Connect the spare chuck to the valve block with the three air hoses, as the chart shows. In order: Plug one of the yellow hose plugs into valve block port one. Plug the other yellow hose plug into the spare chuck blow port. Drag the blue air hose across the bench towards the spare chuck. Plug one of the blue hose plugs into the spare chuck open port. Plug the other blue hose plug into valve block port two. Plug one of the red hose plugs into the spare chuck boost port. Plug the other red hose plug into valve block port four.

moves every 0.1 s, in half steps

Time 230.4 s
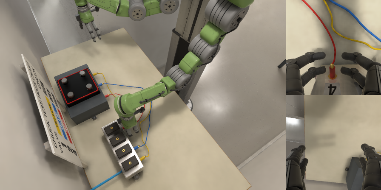C559 R426676468500600500564500423126t518426647i518574647m482574647r482426647e499640473 L487713330500600500546500411032t519524631i518476631m482476631r482524631e549665375

L503480500
L508464501
L517456504
L524458506
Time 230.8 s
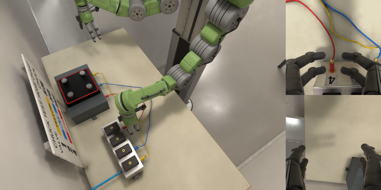C559 R426676468500600500564500423126t518426647i518574647m482574647r482426647e499640473 L489705331500600499546500411032t519524631i518476631m482476631r482524631e550664375

L531464505
L533472501
L521484500
L508494501
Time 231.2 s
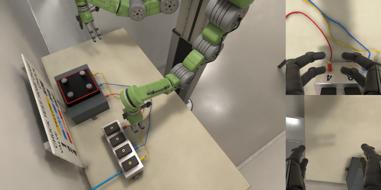C559 R426676468500600500564500423126t518426647i518574647m482574647r482426647e499640473 L494700331499600499546500411032t519524631i518476631m482476631r482524631e553663376

hold
hold
L515490493500498497500t500503500i500497500m500497500r500502500
L531480487t500508501i500492501m500491501r500508501
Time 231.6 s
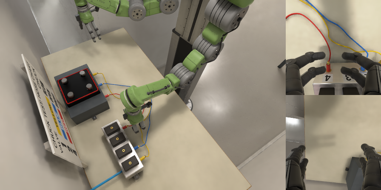C559 R426676468500600500564500423126t518426647i518574647m482574647r482426647e499640473 L496699330501600500547499412035t519526631i518475631m482475631r482525631e553663376

L550470481500494500500t500511506i500486508m500486508r500513508
L561464476500492500500t500514512i500483515m500483515r500517515
L568464466500492500500t500517514i500486513m500486513r500514513
L569470457502490499500t500518510i500482508m500482508r500516508
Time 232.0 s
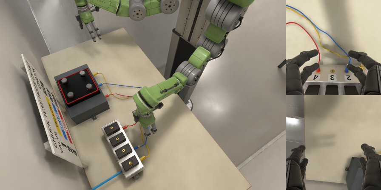C559 R426676468500600500564500423126t518426647i518574647m482574647r482426647e499640473 L509692324500600500551500414072t519544644i518456645m482456645r482544645e559659376

L565474453502490499500t500518504i500482503m500482503r500518503
L562478450499490498500t500517501i500480501m500480501r500520501
L562482447499492498500t500519500i500481500m500481500r500520500
L562484447499492498500i500485500m500485500r500516500
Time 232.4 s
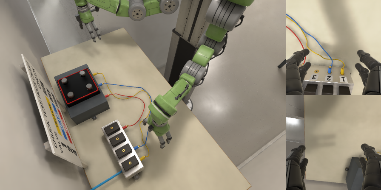C559 R426676468500600500564500423126t518426647i518574647m482574647r482426647e498640473 L522688312501600500557500418120t519567647i518432647m482432647r482568647e563654372

L562486447499490498500t500508500
L562488447500490500500t500505499i500497500m500497500
L564490443500490500500
L563490441499492498500t500502500
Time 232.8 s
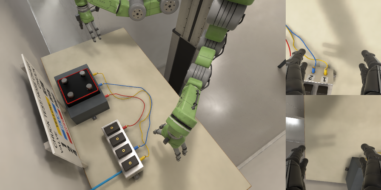C559 R426676468500600500564500423126t518426647i518574647m482574647r482426647e499640473 L536685300500600501563500423126t519575646i518426647m482426647r482575647e566651366

L557492449499492498500
L546492461499494498500
L535496470499496498500
L524498479497496500500
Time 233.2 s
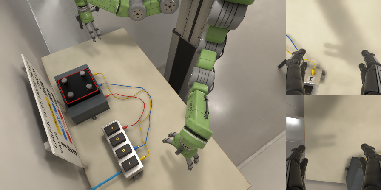C559 R426676468500600500564500423126t518426647i518574647m482574647r482426647e499640473 L545685291501600501566500425126t519575647i518426647m482426647r482574647e569649360

L515498490
Le505456509
Le503456510
Le503456510
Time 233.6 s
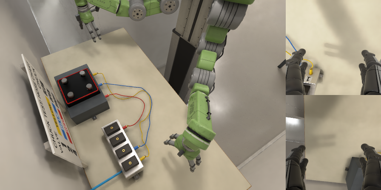C559 R426676468500600500564500423126t518426647i518574647m482574647r482426647e499640473 L546684291501600500567499426126t519575647i518426647m482426647r482574647e569649360

hold
hold
L500500503
Le503456510
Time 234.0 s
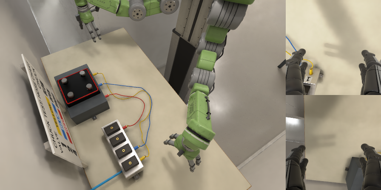C559 R426676468500600500564500423126t518426647i518574647m482574647r482426647e499640473 L546685291501600499567499426126t519575647i518426647m482426647r482574647e569649360

Le503454510
hold
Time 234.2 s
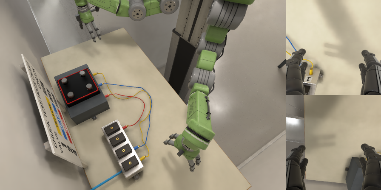C559 R426676468500600500564500423126t518426647i518574647m482574647r482426647e499640473 L546685291501600499567499426126t519575647i518426647m482426647r482574647e569649360

hold
hold
hold
hold
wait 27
done
